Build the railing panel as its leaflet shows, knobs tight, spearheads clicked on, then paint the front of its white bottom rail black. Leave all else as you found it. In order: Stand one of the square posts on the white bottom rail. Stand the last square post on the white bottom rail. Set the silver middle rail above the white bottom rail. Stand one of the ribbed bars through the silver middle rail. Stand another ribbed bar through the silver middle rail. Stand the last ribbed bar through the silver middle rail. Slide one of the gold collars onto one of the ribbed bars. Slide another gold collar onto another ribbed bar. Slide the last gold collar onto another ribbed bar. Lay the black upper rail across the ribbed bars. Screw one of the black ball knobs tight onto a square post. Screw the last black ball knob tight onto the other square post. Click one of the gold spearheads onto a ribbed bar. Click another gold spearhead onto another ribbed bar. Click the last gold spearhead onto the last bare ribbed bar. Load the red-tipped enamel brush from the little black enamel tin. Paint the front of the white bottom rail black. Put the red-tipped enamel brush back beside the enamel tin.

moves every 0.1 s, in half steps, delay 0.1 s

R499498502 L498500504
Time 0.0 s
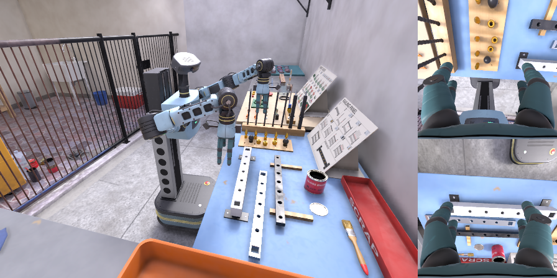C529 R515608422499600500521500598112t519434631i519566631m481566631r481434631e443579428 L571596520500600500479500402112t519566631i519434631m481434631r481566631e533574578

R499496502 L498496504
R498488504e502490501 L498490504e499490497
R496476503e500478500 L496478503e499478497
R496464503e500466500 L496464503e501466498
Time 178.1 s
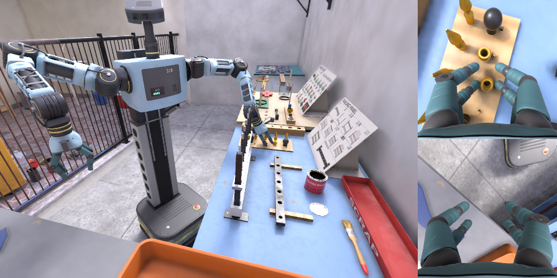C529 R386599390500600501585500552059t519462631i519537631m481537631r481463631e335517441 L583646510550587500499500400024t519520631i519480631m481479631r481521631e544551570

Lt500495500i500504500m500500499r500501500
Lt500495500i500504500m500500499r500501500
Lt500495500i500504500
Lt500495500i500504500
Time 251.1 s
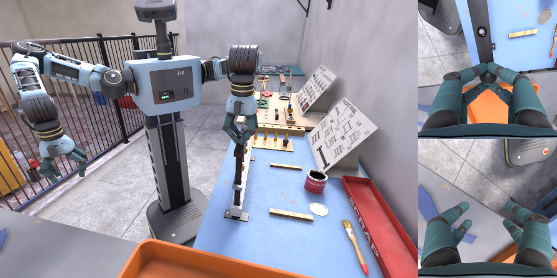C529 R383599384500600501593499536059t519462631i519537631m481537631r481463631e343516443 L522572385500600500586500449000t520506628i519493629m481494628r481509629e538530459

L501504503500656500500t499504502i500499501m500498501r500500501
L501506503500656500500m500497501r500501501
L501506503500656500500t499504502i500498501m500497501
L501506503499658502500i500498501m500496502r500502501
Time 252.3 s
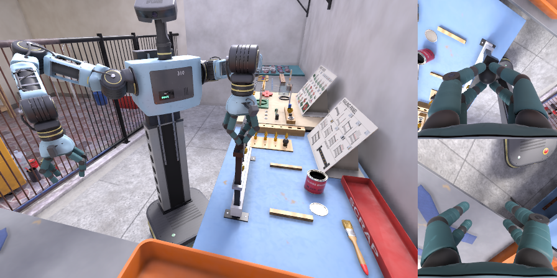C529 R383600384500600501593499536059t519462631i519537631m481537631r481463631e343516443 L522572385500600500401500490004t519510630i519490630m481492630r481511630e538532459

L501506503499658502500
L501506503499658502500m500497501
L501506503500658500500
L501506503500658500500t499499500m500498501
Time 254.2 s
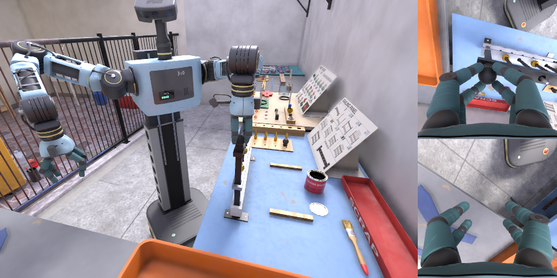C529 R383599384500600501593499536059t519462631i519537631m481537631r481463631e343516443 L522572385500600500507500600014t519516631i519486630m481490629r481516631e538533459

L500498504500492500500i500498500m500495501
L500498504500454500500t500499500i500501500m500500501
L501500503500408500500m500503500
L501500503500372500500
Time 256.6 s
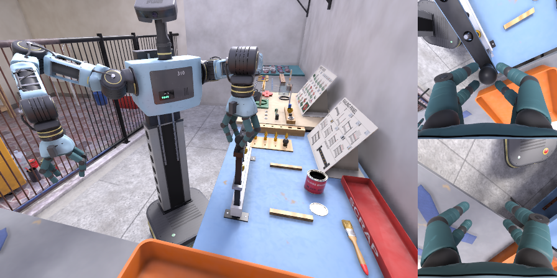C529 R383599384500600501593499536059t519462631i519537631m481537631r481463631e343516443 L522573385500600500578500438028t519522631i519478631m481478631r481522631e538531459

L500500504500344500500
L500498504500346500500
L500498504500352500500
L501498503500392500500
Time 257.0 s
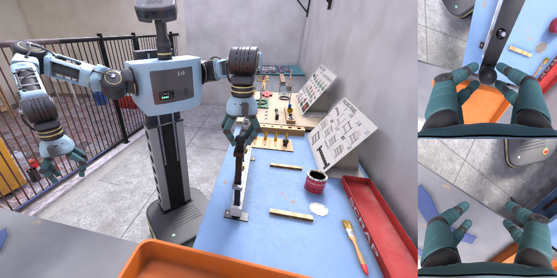C529 R383600384500600501593499536059t519462631i519537631m481537631r481463631e343516443 L522573385500600500600500506028t519522631i519478631m481478631r481522631e538530459

L501500503500436500500
hold
hold
hold
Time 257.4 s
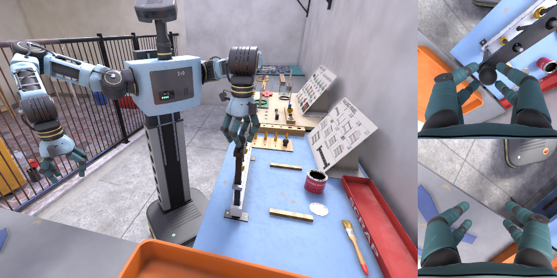C529 R383599384500600501593499536059t519462631i519537631m481537631r481463631e343516443 L522573385500600500581500559028t519522631i519478631m481478631r481522631e538529459

hold
Lt500496500i500504500m500505500r500496500
hold
Lt500496500i500504500m500505500r500496500
Lt500496500i500504500m500505500r500496500
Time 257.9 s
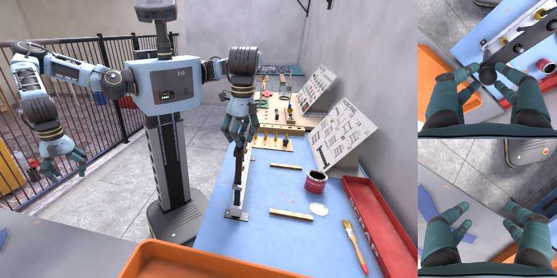C529 R383599384500600501593499536059t519462631i519537631m481537631r481463631e343516443 L522573385500600500580500560023t519519631i519480631m481481631r481520631e538529459

Lt500496500i500504500m500505500r500496500
Lt500496500i500504500r500496500
L500498504500508500500t500495498i500507497m500508497r500493497
L500498504500546500500t500484492i500525487m500525486r500475487
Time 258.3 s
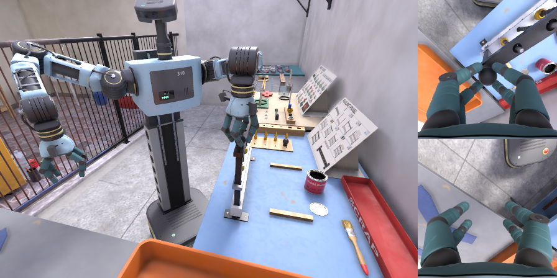C529 R383599384500600501593499536059t519462631i519537631m481537631r481463631e343516443 L522573385500600500580500560015t519515631i519484631m481485631r481516631e538529459

L500498504500590500500t500475485i500537475m500538473r500463475
L501500503500626500500i500532478m500535475r500467478
L503502504500646500500t499483491i500528481m500528481r500471481
L503502504500652500500t499485492i500526483m500525483r500473483
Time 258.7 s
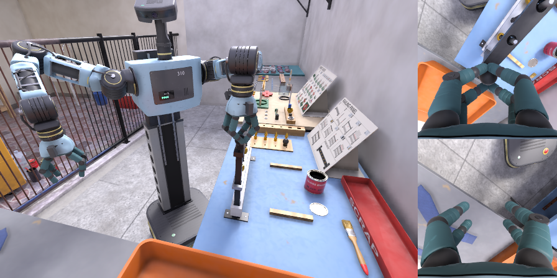C529 R383600384500600501593499536059t519462631i519537631m481537631r481463631e343516443 L521572385500600500596500528000t520506626i519494627m481496627r481507627e538529459

L502502505500656500500t498486493i500525484m500524484r500474484
L501502503500656500500t498488494i500523486m500522486r500476486
L501502503500656500500t498490495i500520488m500519488r500479488
L501502503500656500500t499491496i500517490m500517490r500482490
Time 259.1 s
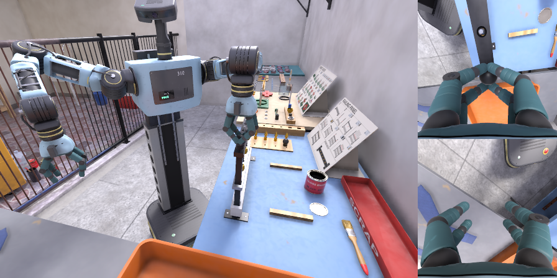C529 R383599384500600501593499536059t519462631i519537631m481537631r481463631e343516443 L522572385500600500586500449000t520506627i519494627m481496627r481507628e538530459

L501502503500656500500t499493497i500515492m500514492r500484492
L501502503500656500500t499494498i500513494m500513493r500486493
L501502503500656500500t499495498i500512494m500511494r500488494
L501504503498656499500t499496499i500510495m500510495r500489495
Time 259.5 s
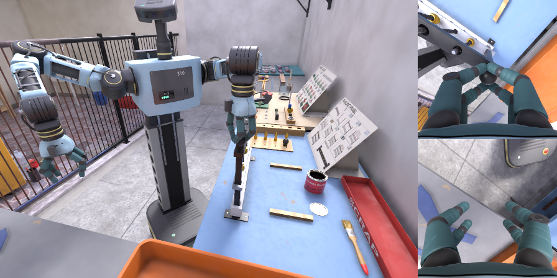C529 R383599384500600501593499536059t519462631i519537631m481537631r481463631e343517443 L522572385500600501520501402000t520506627i519493627m481496627r481507628e538531459

L501504503497656501500i500510496m500509496r500490496
L501504503499656502500t499497500i500508497m500507497r500491497
L501504503500656500500t499498500m500506498r500492498
L501504503500656500500i500506498m500504498r500494498
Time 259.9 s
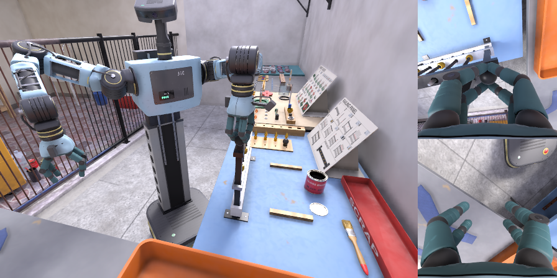C529 R383599384500600501593499536059t519462631i519537631m481537631r481463631e343517443 L522572385500600500441500420000t520506628i519492628m481495628r481508628e538531459

L499504502500656500500t499501500i500504499m500502499r500496499
L499506502500656500500t499502501i500502500m500499500r500499500
L501506503500656500500t499503502i500501501m500498501r500500501
L501506503500656500500i500499501m500499501r500501501
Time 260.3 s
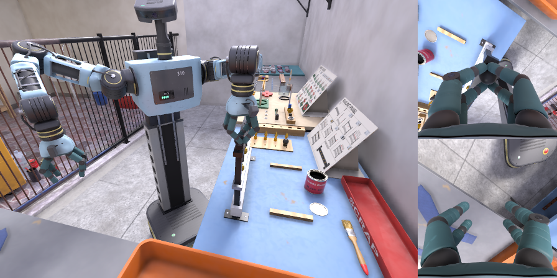C529 R383599384500600501593499536059t519462631i519537631m481537631r481463631e343517443 L522572385500600500401500490000t520507628i519492629m481494628r481508629e538532459

L501506503500656500500t499503502m500498502r500502501
L501506503500656500500i500498501r500502501
L501506503500656500500t499504502m500497502r500503501
L501506503500656500500i500498501
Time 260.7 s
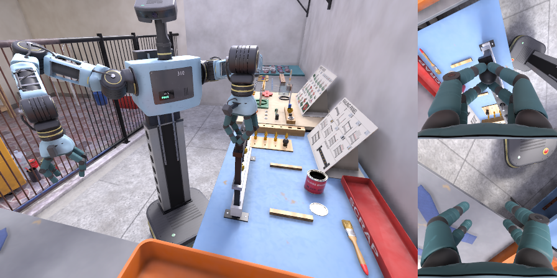C529 R383599384500600501593499536059t519462631i519537631m481537631r481463631e343517443 L522572385500600500426500567000t520507629i519491629m481494629r481509629e538532459

L501506503500650500500i500498501
L501508503500610500500i500498501r500503501
L501508503500566500500m500496501
hold
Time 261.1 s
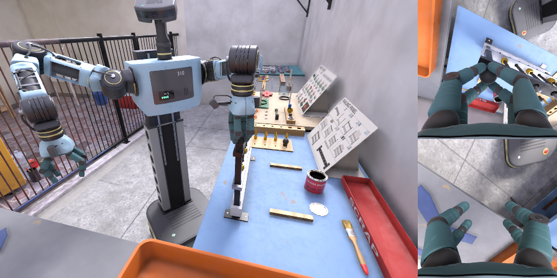C529 R383600384500600501593499536059t519462631i519537631m481537631r481463631e343517443 L522572385500600500495500600002t520508630i519490630m481494629r481509629e538532459

hold
hold
hold
Lt499504501i500498500
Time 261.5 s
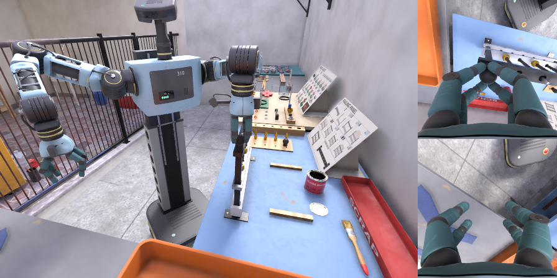C529 R383599384500600501593499536059t519462631i519537631m481537631r481463631e343517443 L522572385500600500507500600002t520508630i519490630m481492629r481509629e538532459

Lt499506502i500496501m500495502r500506502
Lt499511502i500492501m500490502r500510502
Lt499513502i500490501m500487502r500512502
Lt499512501m500490500r500512502
Lm500494500r500509501
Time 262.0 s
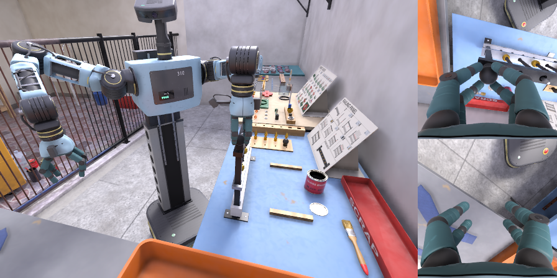C529 R383600384500600501593499536059t519462631i519537631m481537631r481463631e343517443 L522573385500600500508500600018t519517631i519483631m481484631r481515630e538533459

Lt500502500r500504500
Lr500501500
L500498504500492500500
L503498504500454500500
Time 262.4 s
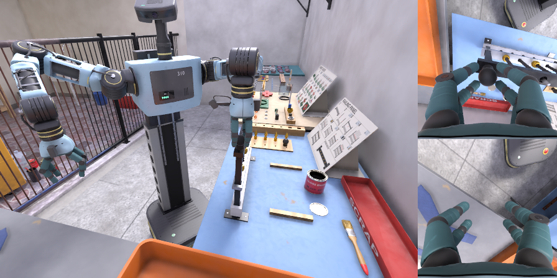C529 R383599384500600501593499536059t519462631i519537631m481537631r481463631e343516443 L522573385500600500507500600028t519523631i519478631m481479631r481523631e538533459

L503498504500408500500
L501498503500372500500
L500498504500354500500
L500500504500348500500
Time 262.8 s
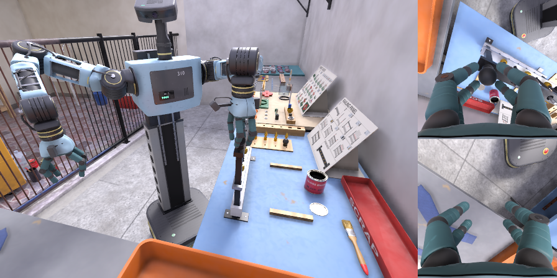C529 R383599384500600501593499536059t519462631i519537631m481537631r481463631e343516443 L522573385500600500471500596028t519523631i519478631m481478631r481522631e538533459

L500500504500346500500
L500500504500344500500
L500498504500344500500
L501498503500344500500
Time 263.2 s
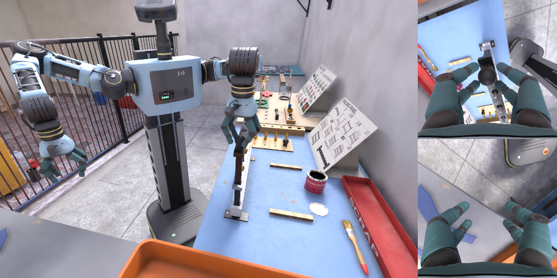C529 R383599384500600501593499536059t519462631i519537631m481537631r481463631e343516443 L522573385500600500415500553028t519523631i519478631m481478631r481522631e538532459

L501498503500344500500
L501500503500344500500
L500500504500344500500
L500500504500344500500
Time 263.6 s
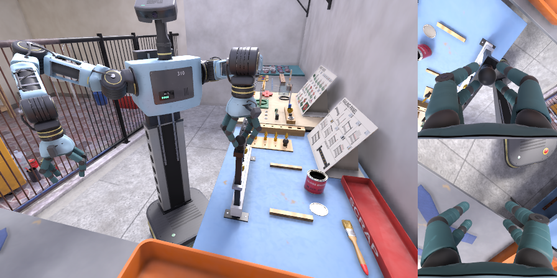C529 R383599384500600501593499536059t519462631i519537631m481537631r481463631e343516443 L522573385500600501407500463028t519523631i519478631m481478631r481522631e538532459

L500498504500346500500
L501498503500346500500
L501498503500344500500
L501498503500344500500
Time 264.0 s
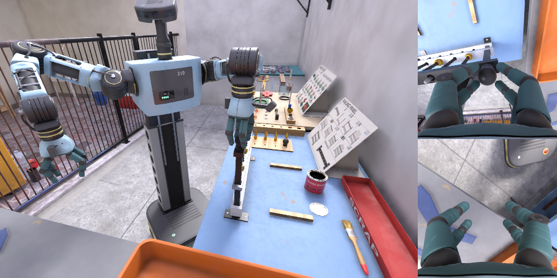C529 R383599384500600501593499536059t519462631i519537631m481537631r481463631e343516443 L522573385500600500465500406028t519523631i519478631m481478631r481522631e538532459

L500500504500344500500
L500500504500344500500
L500500504500344500500
L501498503500344500500
